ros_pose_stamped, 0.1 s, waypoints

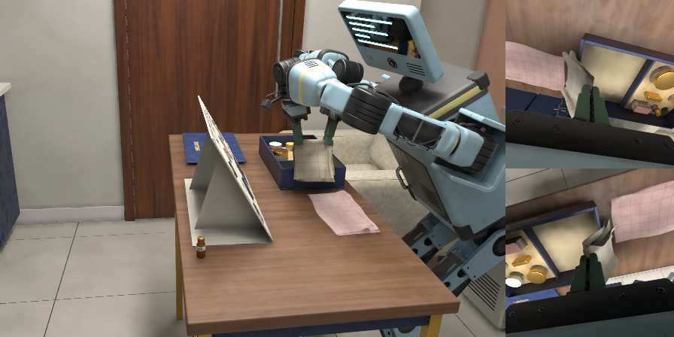R 382 -7 145, 21 2 -98, 1 100 3, 3. L 471 -7 146, -21 2 -98, -1 -100 -2, 3. Base. Camera 884 1372 589, -18 -92 -35, -98 18 4
right_pose: {position: {x: 0.3822, y: -0.0067, z: 0.1451}, orientation: {x: 0.004, y: 0.995, z: 0.013, w: 0.104}}
right_gripper: {position: 0.0032}
left_pose: {position: {x: 0.4711, y: -0.0073, z: 0.1460}, orientation: {x: -0.994, y: 0.002, z: 0.105, w: 0.011}}
left_gripper: {position: 0.0030}
base: {forward: 0.0000, left: 0.0000, turn_left: 0.000}

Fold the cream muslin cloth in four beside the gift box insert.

right_pose: {position: {x: 0.3817, y: -0.0502, z: 0.1078}, orientation: {x: 0.004, y: 0.994, z: -0.003, w: 0.106}}
right_gripper: {position: 0.0000}
left_pose: {position: {x: 0.4707, y: -0.0501, z: 0.1076}, orientation: {x: -0.995, y: 0.005, z: 0.105, w: 0.001}}
left_gripper: {position: 0.0000}
base: {forward: 0.0000, left: -0.0005, turn_left: 0.000}
